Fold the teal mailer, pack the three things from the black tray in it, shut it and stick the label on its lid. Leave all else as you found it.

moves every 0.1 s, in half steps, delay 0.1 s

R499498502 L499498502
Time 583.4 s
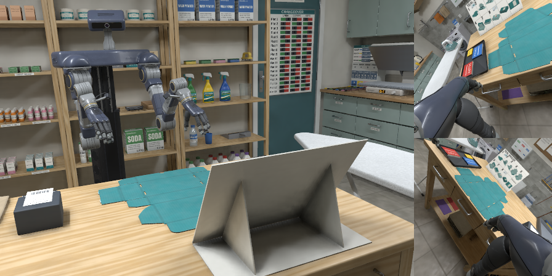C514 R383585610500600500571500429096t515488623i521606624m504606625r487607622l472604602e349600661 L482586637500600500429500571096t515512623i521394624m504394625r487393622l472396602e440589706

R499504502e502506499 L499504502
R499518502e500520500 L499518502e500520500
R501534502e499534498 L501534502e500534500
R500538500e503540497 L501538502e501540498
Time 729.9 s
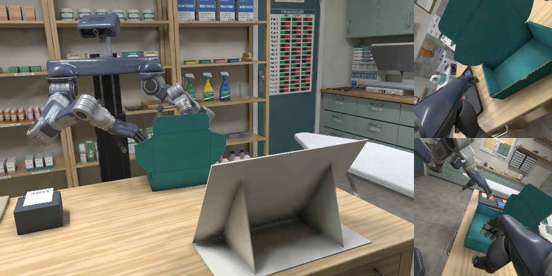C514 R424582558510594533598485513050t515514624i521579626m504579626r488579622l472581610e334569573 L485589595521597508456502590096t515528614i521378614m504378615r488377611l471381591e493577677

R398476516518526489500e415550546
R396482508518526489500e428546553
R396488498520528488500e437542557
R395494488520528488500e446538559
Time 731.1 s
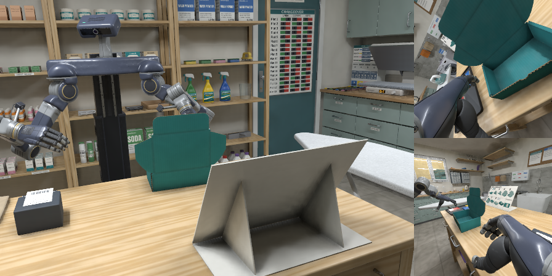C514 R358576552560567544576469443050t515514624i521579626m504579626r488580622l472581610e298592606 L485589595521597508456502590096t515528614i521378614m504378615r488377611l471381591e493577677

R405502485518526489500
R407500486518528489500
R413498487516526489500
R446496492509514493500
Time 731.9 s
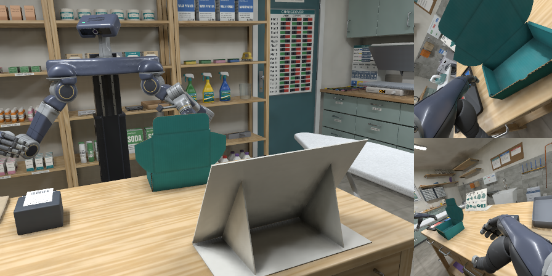C514 R330575546578551535554474420050t515514624i521579626m504579626r488580622l472581610e293592614 L485589595521597508456502590096t515528614i521378614m504378615r488377611l471381591e493577677

R501500502500500500500
R501500504
L499498504
hold
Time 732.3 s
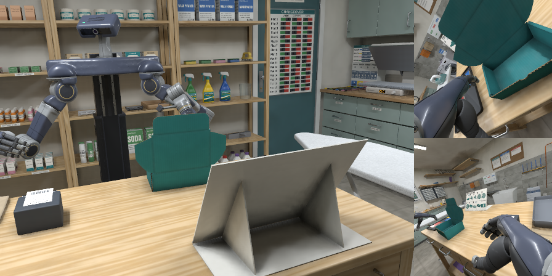C514 R331575546578551535554474420050t515514624i521579626m504579626r488580622l472581610e293593614 L485589595521597508456502590096t515528614i521378614m504378615r488377611l471381591e493577677

hold
hold
B501502500
B504510500
B509521500
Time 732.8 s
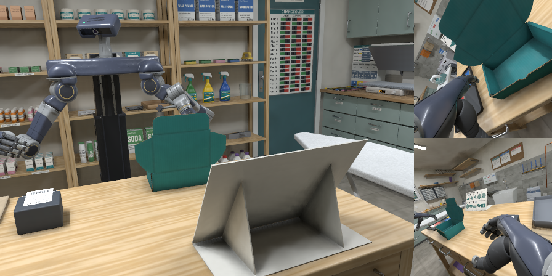C514 R331575546578551535554474420050t515514624i521579626m504579626r488580622l472581610e294593614 L485589595521597508456502590096t515528614i521378614m504378615r488377611l471381591e493577677

B513531500
B517540499
B521548499
B523554499
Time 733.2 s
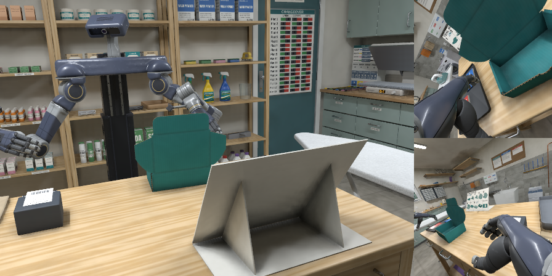C514 R344575546578551535554474420050t515514624i521579626m504579626r488580622l472581610e307593614 L499589595521597508456502590096t515528614i521378614m504378615r488377611l471381591e507577677

B524558500
B525560500
B525559499
B524557499
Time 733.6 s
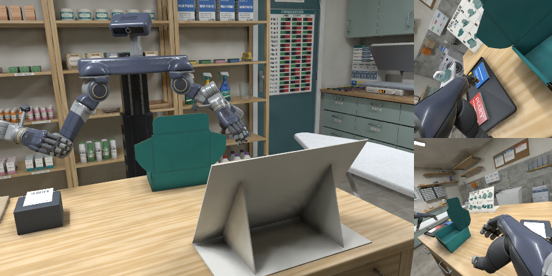C514 R372575546578551535553474420050t515514624i521579626m504579626r488580622l472581610e335593614 L526589594521597508457502590096t515528614i521378614m504378615r488377611l471381591e534577676

B522553499
R497500503 B520546500
B517538500
B513530500
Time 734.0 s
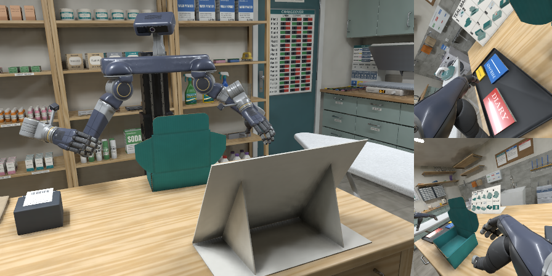C514 R397575546578552535553474419050t515514624i521579626m504579626r488580622l472581610e360593613 L552589594521598508457502590096t515528614i521378614m504378615r488377611l471381591e559577675

B508520499
B504509499
hold
hold
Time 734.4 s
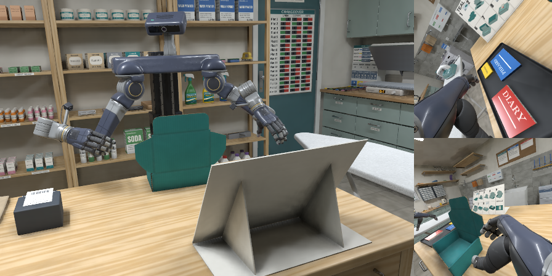C514 R408575546578552535553474419050t515514624i521579626m504579626r488580622l472581610e370593613 L562589593520598508457502590096t515528614i521378614m504378615r488377611l471381591e569577675

hold
hold
hold
hold
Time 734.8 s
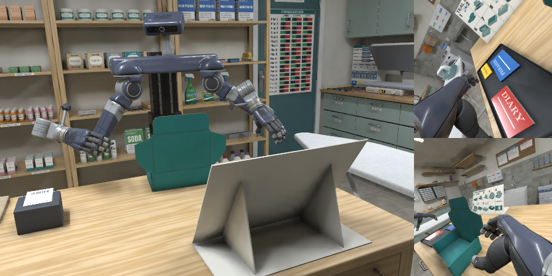C514 R406575545578551535553474419050t515514624i521579626m504579626r488580622l472581610e370593613 L561589593521597508457502590096t515528614i521378614m504378615r488377611l471381591e569577675

hold
hold
L498532499t500501499m500499499
L497566497500498500500
